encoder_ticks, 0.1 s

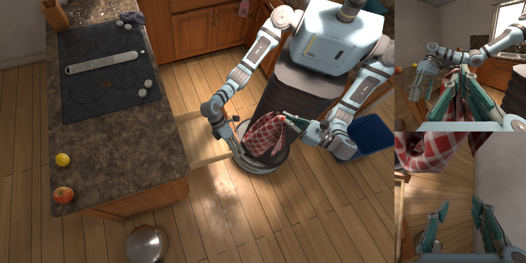R joints 45 15 63 56 -98 39, 537 -164 1081, 18 68 -71, 50 55 66, 50. L joints 32 -5 92 87 -101 124, 393 -43 1232, -17 -98 -7, -98 17 0, 3. Torso joints 503. Camera 923 -159 1970, -39 -20 -90, -45 89 0
2566,2216,2767,2682,933,2496,50,2416,1989,3092,3037,902,3454,3,503

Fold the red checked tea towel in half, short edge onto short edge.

2565,2216,2767,2682,933,2496,50,2416,1989,3091,3038,902,3454,0,503
